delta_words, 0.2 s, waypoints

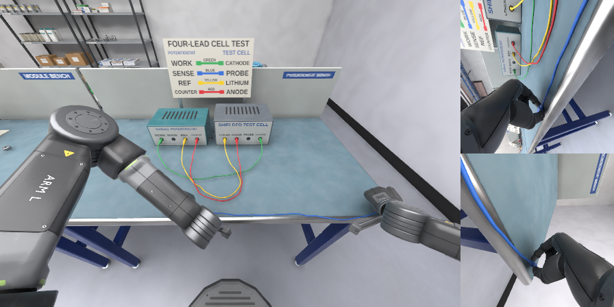R 528 505 262, 71 71 2, -2 0 100, 1, tips 8 34 124, 21 55 126, 6 45 63, -10 41 57, -22 41 51. L -192 509 249, -71 70 0, 1 1 -100, 1, tips 15 -35 124, 16 -58 125, 6 -44 64, -10 -43 57, -22 -41 52. Base. Head 0 40. Camera 522, 0 68 73, 100 0 0

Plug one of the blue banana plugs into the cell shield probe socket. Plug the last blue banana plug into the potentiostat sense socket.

R right 1 down 5 near 2 tipnear 1 open 7t503494500i500510499m500500503r500500501l501500502 L right 0 close 1t501493498i501506498m500500500r500500500l501500500 B500500500
